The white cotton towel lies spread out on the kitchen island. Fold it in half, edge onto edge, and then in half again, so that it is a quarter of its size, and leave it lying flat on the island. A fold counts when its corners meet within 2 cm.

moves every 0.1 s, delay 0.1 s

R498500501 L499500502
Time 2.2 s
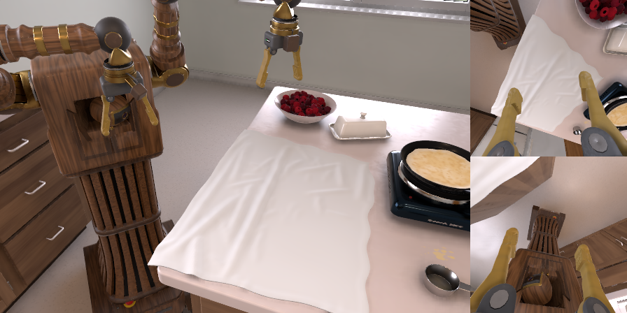C536 R435607427500600500410500457100e360555416 L527592462500600500590500543100e453534487

L499500502
L498505503501501502500
L495512505502503505500
L492522508504505509500e525509492
L488531510506507513500e531510495
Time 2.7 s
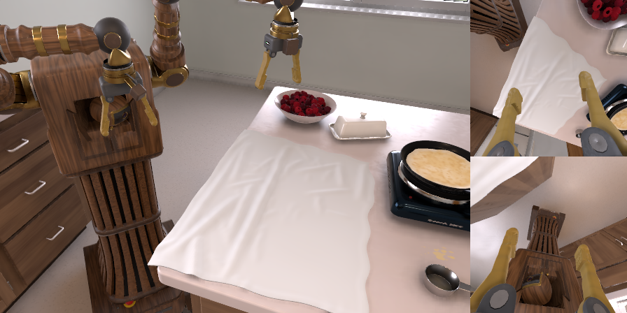C536 R434607427500600500410500457100e359555416 L526595463494600502591504540100e454535487

L483538513508510517500e538511496
L478543516509513521500e542514497
R500499502 L472546519509516525500e547516498
L467548521509519528500e551519500
L462546523508523530500e554522502
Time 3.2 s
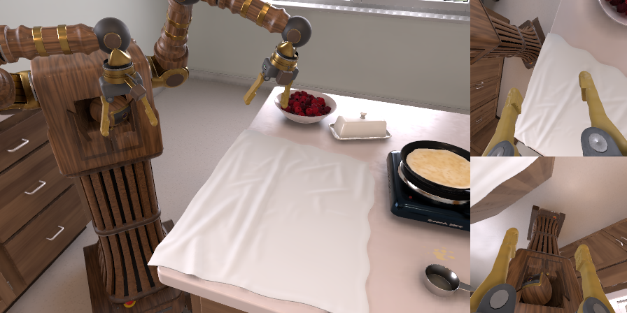C536 R435607427500600500410500457100e360555416 L516615470465592519592530524100e468536491

L459542524507526532500e556525504
L457536525505529533500e557529507
L458530525502533533500e557533510
L460524525498535532500e556537513
L465518523494538531500e554540516
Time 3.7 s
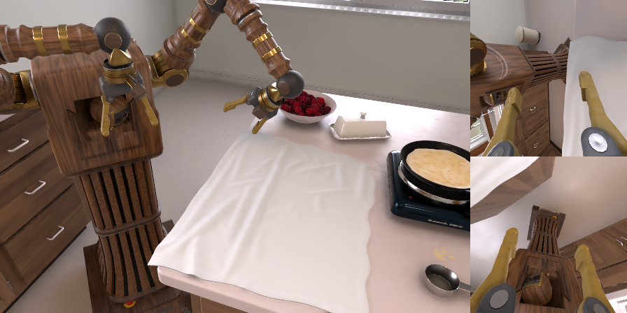C536 R435607427500600500410500457100e360555416 L496632481441563550565574484100e490545500

L471513521490539529500e551543518
L478510519486539526500e548546520
L486508516482538523500e543547523
L493506512478537519500e539548525
L500505507474535514500e533548526
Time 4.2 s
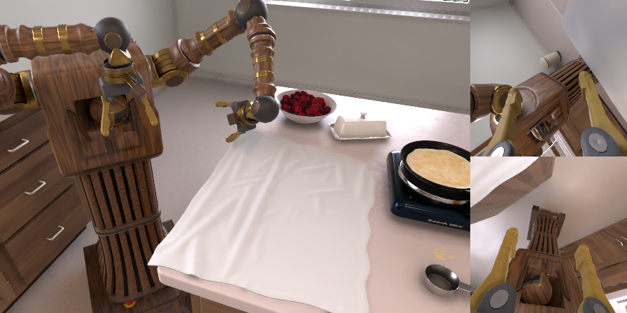C536 R435607427500600500410500457100e360555416 L489636487453557567517581443100e510562516

L507503503471532509500e527547528
L512501500469528504500e521545528
L517499498469524500500e516542528
R499499502 L521496496469519495500e511538527
L525493496470515492500e507535526
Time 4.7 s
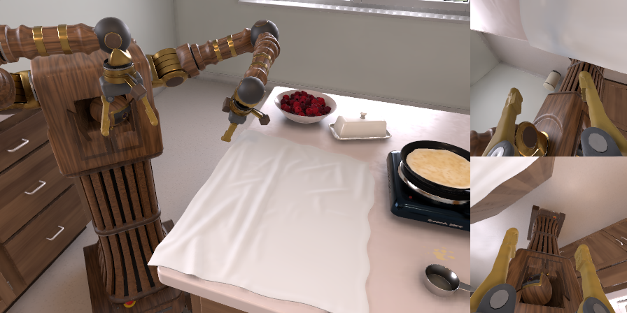C536 R435607427500600500410500457100e360555416 L496637486479586547481543412100e520583536

L527489498472511489500e503530524
L529487501474507488500e500527524
L529485504477504487500e498522522
L528484506479501486500e497519519
L526484508482499487500
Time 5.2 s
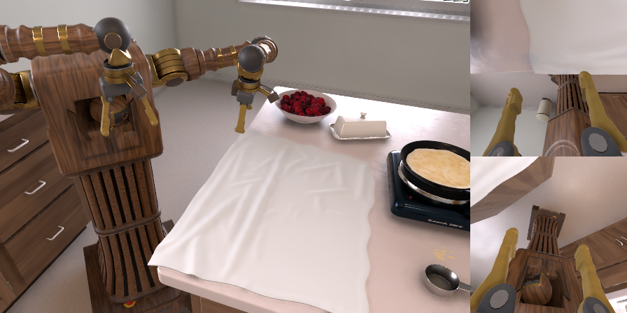C536 R435607427500600500410500457100e360555416 L507632486497599516478515404100e519599552

L522486510486498488500
L519487510489497490500
L515489509492498491500
L510492508494498494500
L506495506
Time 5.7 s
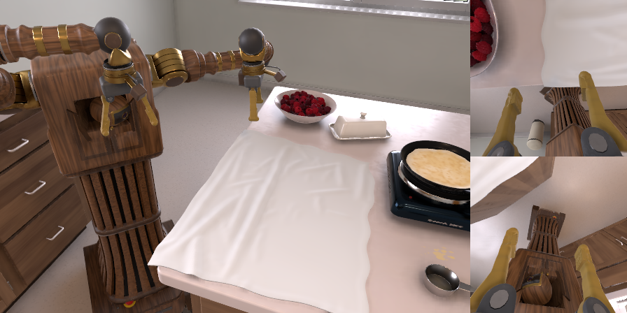C536 R435607427500600500410500457100e360555416 L516627489512599499483501402100e516607559

L502497504499499498500
hold
L499499503
hold
hold
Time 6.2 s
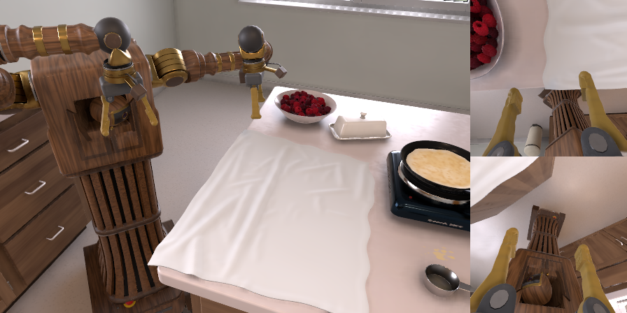C536 R435607427500600500410500457100e360555416 L517626489514599497483500401100e516608560

hold
L499517506501500504464
L499534508502500508460e498504505
L499547509502500511460e496506508
L499547507501500510460e496503507
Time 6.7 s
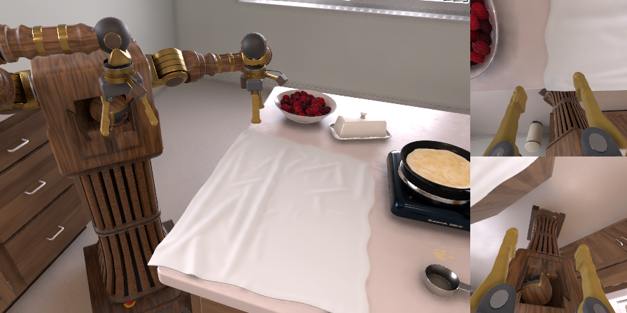C536 R435607427500600500410500457100e360555416 L517638492505600500484501401053e514612563

L498539506501500507467
L498529504500500504500
L499520503
L499514502
L499508501
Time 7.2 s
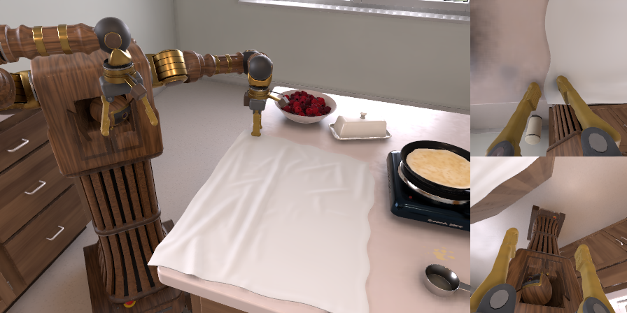C536 R434607427500600500410500457100e360555416 L516648492500600500484500401030e511615568

hold
hold
hold
L499504500501500501493
L499503498501500501486
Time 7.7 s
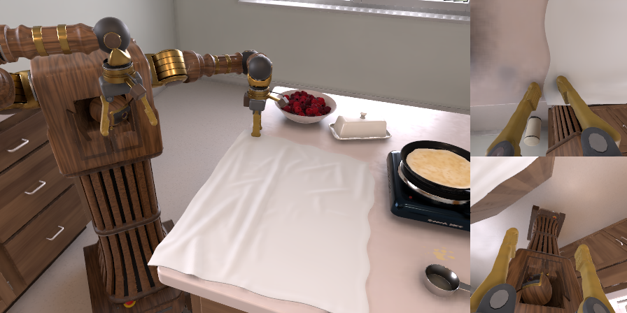C536 R434607427500600500410500457100e360555416 L516649492500600499484499401018e510616568

L499502498
L498501498501501500493
L498502497
L498501496501500500495
L498501496
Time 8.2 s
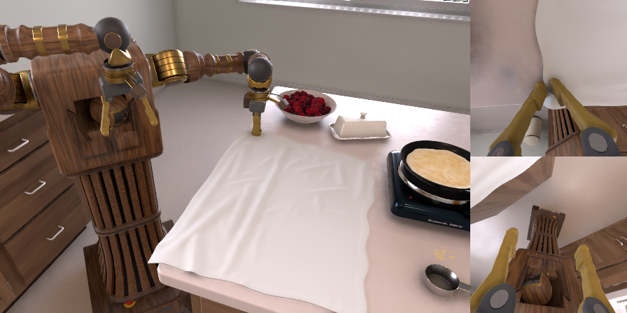C536 R434607427500600500410500457100e360555416 L516649490500600500483500401002e512614566

L499500497
L499500498
L498499497
L495491490
L492480480
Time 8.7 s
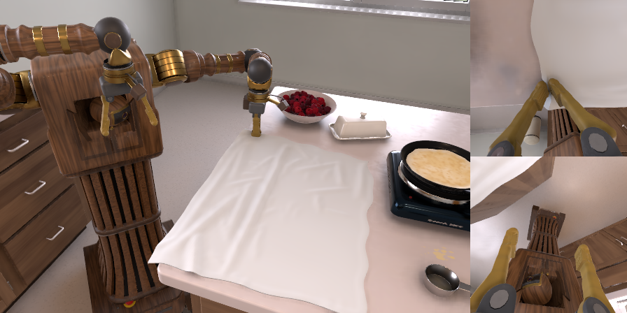C536 R435607427500600500410500457100e360555416 L515648488499600501484500401002e513612564

L488468469
L485462462
L483462456499500500500
L481466452498500499500
L480472448497500499500
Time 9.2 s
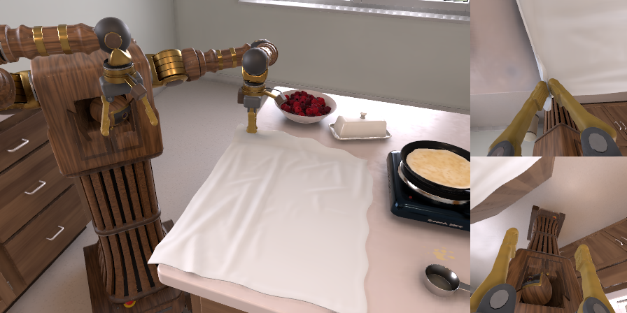C536 R435607427500600500410500457100e360555416 L510634471500600501484501401002e520596547

L478479445495500498500
L478484444495500499500
L478487443495500498500
L478487443495500498500e491473435
L478488442494500498500e488478435
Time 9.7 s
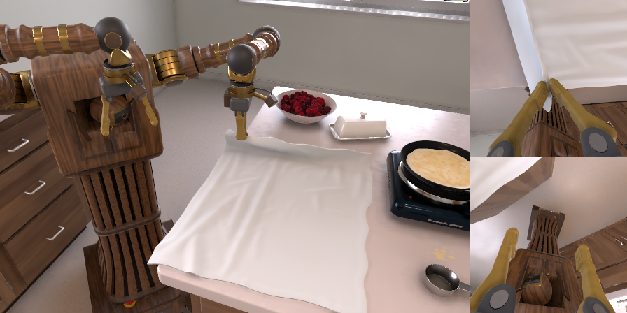C536 R435607427500600500410500457100e360555416 L501627446503600495484496401002e519580524

L478489442494501498500e485483437
L478490442493501498500
L478493442491500498500
L477496441488500499500
L478501441485500499500
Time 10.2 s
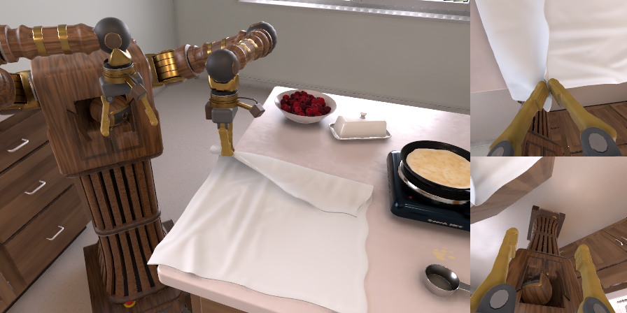C536 R435607427500600500410500457100e360555416 L492623420506599485483487402002e513572502

L478505441483501499500e484507455
L479508441482501499500e485512457
L479508441481501499500e484514458
L479509441481500499500e482515459
L480508444481500499500
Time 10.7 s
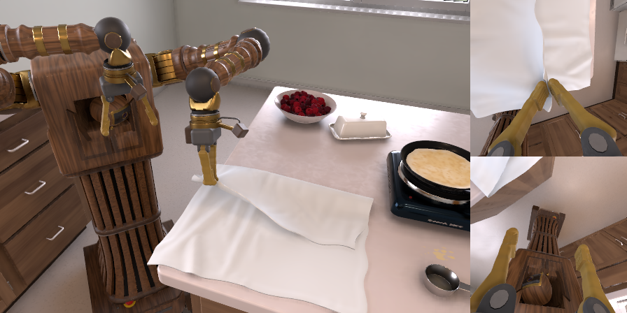C536 R435607427500600500410500457100e360555416 L482626393507592462482463409002e506574487

L486505462486500500500
L493502481
hold
hold
hold
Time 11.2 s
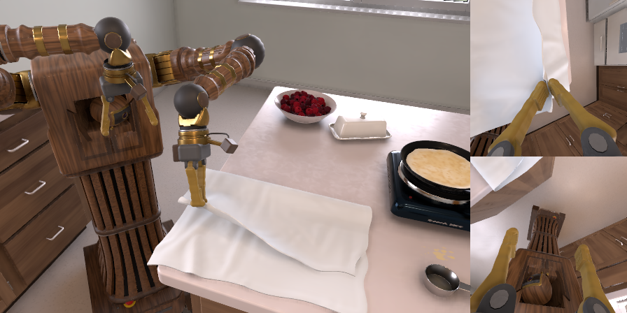C536 R435607427500600500410500457100e360555416 L479628383507587451482453414002e504575482

hold
hold
L499499503
L499499504
hold
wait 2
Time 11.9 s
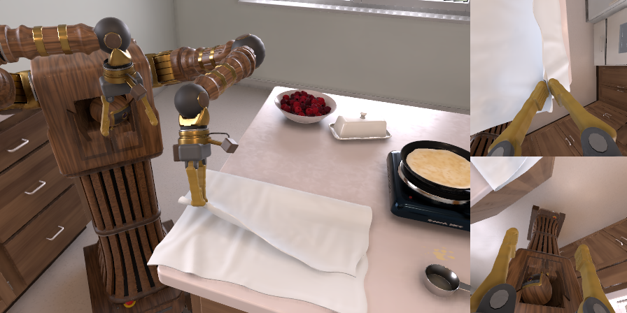C536 R435607427500600500410500457100e360555416 L479628383507587451482453414002e504575483

hold
hold
hold
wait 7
L494499489499500499500
L490500475497500499500
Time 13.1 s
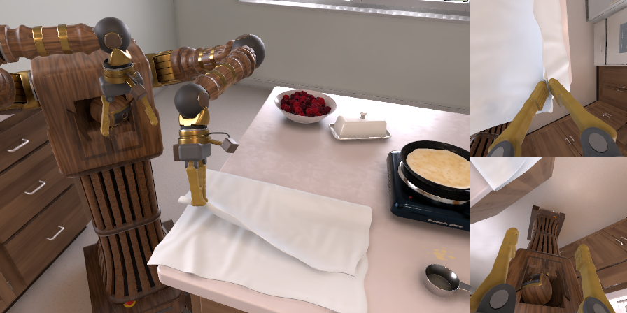C536 R435607427500600500410500457100e360555416 L479627382507587451482452414002e504575482

L485500465496500499500
L485501465495500499500
L490500477
L495499490
hold
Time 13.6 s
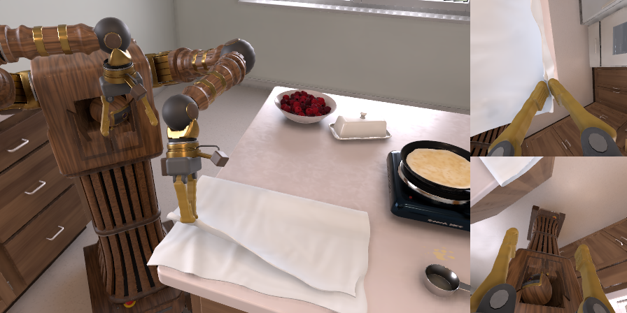C536 R434607427500600500410500457100e360555416 L474628370508584447481449416002e496576473

hold
hold
hold
hold
hold
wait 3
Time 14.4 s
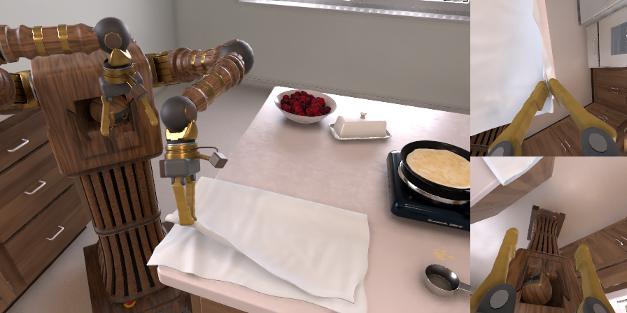C536 R435607427500600500410500457100e360555416 L474628369508584446481449416002e496576473

hold
hold
hold
hold
hold
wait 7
